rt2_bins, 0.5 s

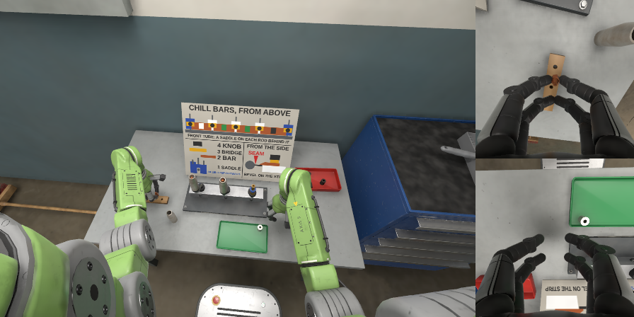R 415 -130 868, 1 -1 -100, -1 100 -1, 32, tips 18 -24 146, 18 24 146, -18 24 147, -18 -24 146. L 474 398 831, 0 0 -100, -99 -16 0, 9, tips 19 13 146, 18 -12 146, -18 -6 143, -18 6 143. Base. Head 5 55. Camera 105 7 1663, 57 5 -82, 9 -100 0

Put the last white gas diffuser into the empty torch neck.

0 118 171 107 128 128 128 190 128 128 128 128 128 128 128 128 128 128 128 128 128 128 128 128 128 128 255 128 128 128 128 128 128 128 128 128 128 128 128 128 128 128 128 128
